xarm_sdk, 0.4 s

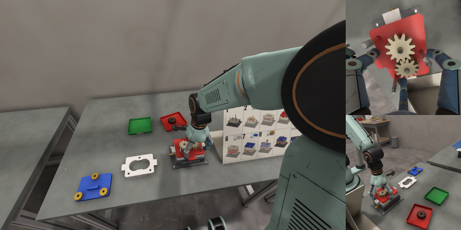R 364 4 80, -1 0 -100, 61 -79 0, 97, tips 0 -63 146, 52 31 147, -39 23 146. Base. Camera 56 188 619, 69 -19 -70, -27 -96 0
arm.set_servo_cartesian([364.1, 3.6, 79.7, -179.7, 0.2, 37.3])
arm.set_gripper_position(581)
arm.move_thumb(0.0, -63.2, 146.4)
arm.move_index(52.5, 31.2, 146.8)
arm.move_middle(-38.9, 23.4, 146.4)
base.move(0.0, 0.0, 0.0)

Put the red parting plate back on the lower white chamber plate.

arm.set_servo_cartesian([363.8, 3.7, 79.4, -179.7, 0.2, 37.4])
arm.set_gripper_position(683)
arm.move_thumb(0.0, -74.7, 145.8)
arm.move_index(63.4, 37.2, 146.6)
arm.move_middle(-54.6, 32.1, 146.4)
